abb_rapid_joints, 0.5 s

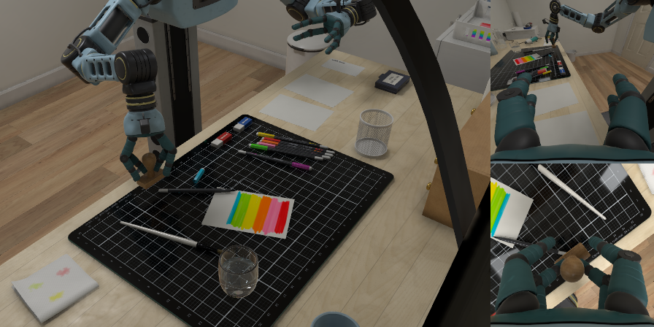R joints 1 61 23 92 -130 93 -64, 440 -607 85, 28 -22 -93, -62 -78 0, 47, tips 19 -32 131, 19 31 131, -19 13 128, -19 -13 128. L joints 30 31 -23 94 116 -85 19, 438 55 159, -24 -95 -20, -97 26 -4, 112, tips 19 66 131, 19 -66 131, -19 -66 131, -19 66 131. Torso joints 587. Camera 1101 -1154 746, -47 64 -61, 80 60 1
T_ROB_R: MoveAbsJ [0.6,61.3,23.1,91.6,-130.3,92.9,-64.0], vmax, fine, tool0;
T_ROB_R: g_MoveTo 46.5;
T_ROB_R: Set_thumb [18.6,-31.5,131.0];
T_ROB_R: Set_index [18.6,31.2,131.2];
T_ROB_R: Set_middle [-18.6,12.5,128.0];
T_ROB_R: Set_ring [-18.6,-12.6,127.9];
T_ROB_L: MoveAbsJ [30.3,30.6,-23.3,94.0,116.1,-85.4,18.7], vmax, fine, tool0;
T_ROB_L: g_MoveTo 111.7;
T_ROB_L: Set_thumb [18.6,66.1,131.0];
T_ROB_L: Set_index [18.6,-66.2,131.0];
T_ROB_L: Set_middle [-18.6,-66.2,131.0];
T_ROB_L: Set_ring [-18.6,66.2,131.0];
Set_torso [587.3];

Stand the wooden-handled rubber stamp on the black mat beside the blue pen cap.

T_ROB_R: MoveAbsJ [-3.1,58.9,16.2,115.3,-132.0,99.8,-40.2], vmax, fine, tool0;
T_ROB_R: g_MoveTo 46.9;
T_ROB_R: Set_thumb [18.6,-31.2,131.6];
T_ROB_R: Set_index [18.6,31.4,131.3];
T_ROB_R: Set_middle [-18.6,-3.1,120.4];
T_ROB_R: Set_ring [-18.6,2.9,120.4];
T_ROB_L: MoveAbsJ [30.3,30.6,-23.3,94.1,116.0,-85.4,18.8], vmax, fine, tool0;
